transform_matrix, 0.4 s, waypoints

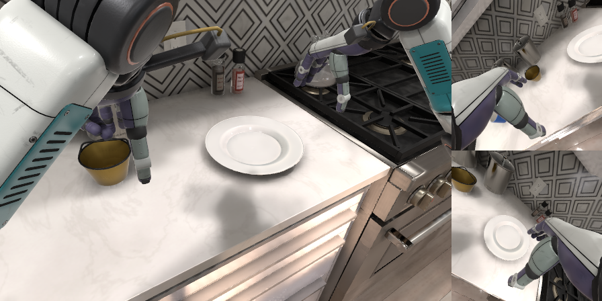R 527 -227 247, 0 0 -100, 100 0 0, 93, tips 15 -10 122, 21 103 119, 4 105 123, -13 105 119, -28 101 98. L 486 158 282, 0 0 -100, -100 0 0, 93, tips 15 10 122, 24 -103 119, 6 -105 123, -9 -32 80, -19 -33 72. Camera 159 218 520, 67 -42 -61, -51 -86 3
right matrix: 0.000 1.000 0.000 0.527 1.000 0.000 0.000 -0.227 0.000 0.000 -1.000 0.247; gripper: 0.093; thumb: 0.015 -0.010 0.122; index: 0.021 0.103 0.119; middle: 0.004 0.105 0.123; ring: -0.013 0.105 0.119; little: -0.028 0.101 0.098
left matrix: 0.000 -1.000 -0.001 0.486 -1.000 0.000 0.000 0.158 0.000 0.001 -1.000 0.282; gripper: 0.093; thumb: 0.015 0.010 0.122; index: 0.024 -0.103 0.119; middle: 0.006 -0.105 0.123; ring: -0.009 -0.032 0.080; little: -0.019 -0.033 0.072

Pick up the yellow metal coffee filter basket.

left matrix: -0.049 -0.999 0.013 0.508 -0.999 0.049 -0.001 0.164 0.000 -0.013 -1.000 0.272; gripper: 0.072; thumb: 0.015 -0.006 0.122; index: 0.024 -0.091 0.122; middle: 0.006 -0.089 0.123; ring: -0.009 -0.031 0.078; little: -0.018 -0.033 0.071
